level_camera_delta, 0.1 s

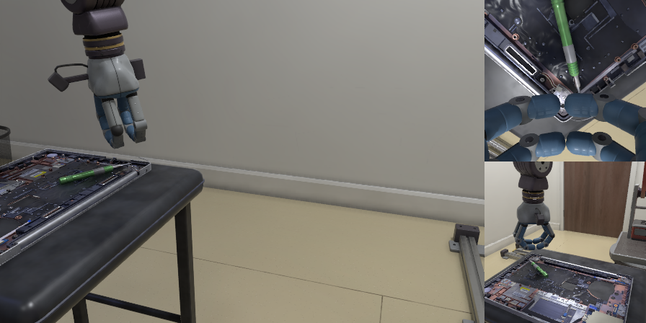R -197 219 702, 9 99 8, -48 -3 88, 2, tips 18 -11 129, 18 8 128, -18 8 129, -18 -8 128. Camera 751, 0 34 94, 100 0 0

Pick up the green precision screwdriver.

R476502492505484489514t500495502i500509502m500508501r500492501
